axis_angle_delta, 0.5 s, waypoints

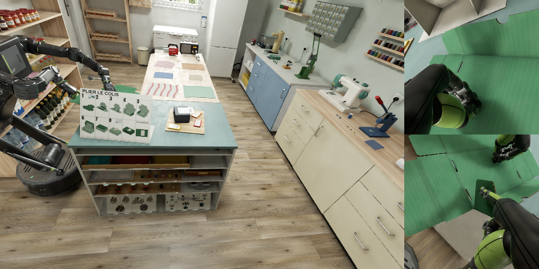R 360 -42 921, -25 -5 -97, 95 19 -25, 89, tips 15 -12 123, 35 142 98, 6 40 64, -10 38 59, -21 37 54. L 605 25 877, 1 -1 -100, -44 90 -1, 0, tips 13 -46 122, 21 -49 125, 5 -50 125, -13 -51 121, -27 -53 109. Base. Camera 1001 -1381 1701, 21 75 -63, 98 -17 12

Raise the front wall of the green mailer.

right position: -0.2 -1.4 2.2; rotation: 0.03 -0.19 0.98 4.4; gripper: 8.9; thumb: 0.0 0.0 0.0; index: -1.5 0.2 -0.3; middle: 0.0 0.0 0.0; ring: 0.0 0.0 0.0; little: 0.1 0.0 0.0
left position: 0.1 0.7 0.8; rotation: 0.90 0.35 0.25 0.7; gripper: 0.0; thumb: 0.6 -2.6 -1.4; index: -0.2 1.7 -0.8; middle: 0.0 0.8 -0.4; ring: 0.0 0.0 0.0; little: -0.1 0.0 0.0
base: 0.0 0.0 0.0
